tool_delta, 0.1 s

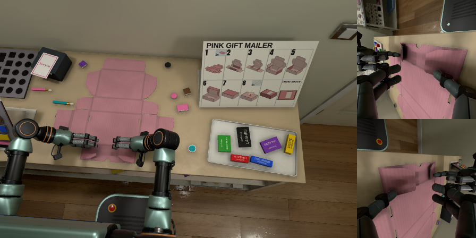R -214 950 230, -74 67 6, -67 -74 4, 69, tips 0 -48 140, 12 37 138, -12 38 138. L -342 948 241, 74 67 -5, -67 74 4, 63, tips 0 43 143, 12 -38 138, -12 -37 138. Base. Camera 1004, 0 94 34, 100 0 0

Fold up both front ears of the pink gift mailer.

R464501496499500500494t500507498i500500499m500500500 L464498496500500500497t500497498m500500500 B500500500
